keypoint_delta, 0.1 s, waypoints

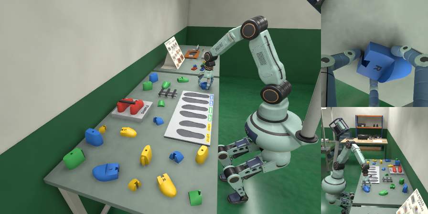R 365 578 1224, 0 100 9, 2 -9 100, 66, tips 0 -37 146, 38 20 146, -38 20 146. Base. Camera 598, -1 54 84, 100 1 0

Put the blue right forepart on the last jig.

R499500500503499521501502479t500509498i482492495m517492495
